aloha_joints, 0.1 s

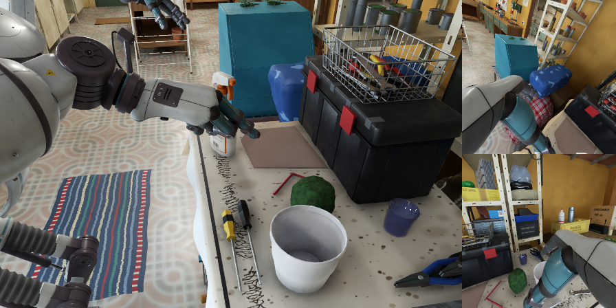R joints 36 114 29 135 70 -64 114, 636 -295 320, 54 34 -77, 74 -62 24, 71, tips 22 -5 154, 21 119 156, 8 54 92. L joints 54 123 19 134 94 -65 137, 571 299 365, 60 -47 -66, -48 -86 17, 119, tips 21 13 152, 30 -130 154, 6 -130 154. Torso joints 287. Camera 557 -824 648, 14 80 -58, 99 -17 0
[0.944, 2.155, 0.331, 2.346, 1.646, -1.143, 2.384, 1.00, 0.021, 0.013, 0.152, 0.030, -0.130, 0.154, 0.006, -0.130, 0.154, 0.630, 1.991, 0.510, 2.354, 1.224, -1.110, 1.989, 0.59, 0.022, -0.005, 0.154, 0.021, 0.119, 0.156, 0.008, 0.054, 0.092, 0.287]

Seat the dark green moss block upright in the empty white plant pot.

[0.945, 2.153, 0.330, 2.345, 1.647, -1.142, 2.383, 1.00, 0.021, 0.013, 0.152, 0.030, -0.130, 0.154, 0.006, -0.130, 0.154, 0.547, 2.028, 0.510, 2.281, 1.245, -0.988, 1.844, 0.43, 0.022, 0.011, 0.156, 0.022, 0.105, 0.158, 0.008, 0.054, 0.088, 0.287]
